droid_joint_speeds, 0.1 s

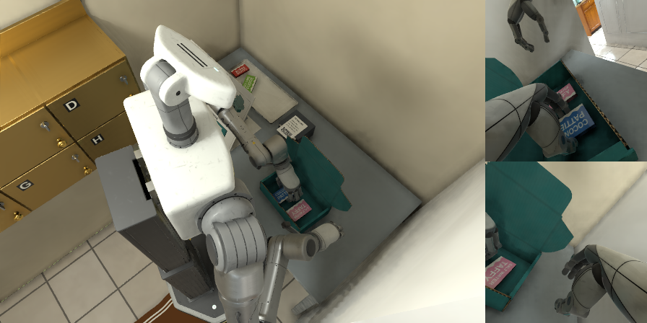R joints -16 40 -43 130 -19 -60 55, 385 -228 949, 14 1 -99, 99 8 14, 47, tips 13 19 134, 24 83 135, 6 83 135, -11 83 131. L joints 22 34 -77 106 29 -41 -1, 380 15 823, 0 0 -100, -19 98 0, 45, tips 13 -18 134, 25 -80 136, 7 -80 135, -11 -80 131. Torso joints 940. Base. Camera 13 -419 2146, 18 43 -89, 91 -42 -2

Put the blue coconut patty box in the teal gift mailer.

[0.00, 0.00, 0.00, 0.00, 0.00, 0.00, 0.00, 0.54, 0.000, 0.000, 0.000, 0.000, 0.000, 0.000, 0.000, 0.000, 0.000, 0.000, 0.000, 0.000, 0.00, 0.00, 0.00, 0.00, 0.00, 0.00, 0.00, 0.58, 0.000, 0.062, -0.009, 0.009, -0.040, 0.000, 0.000, -0.030, 0.000, 0.000, -0.019, 0.000, 0.000, 0.000, 0.000, 0.00]
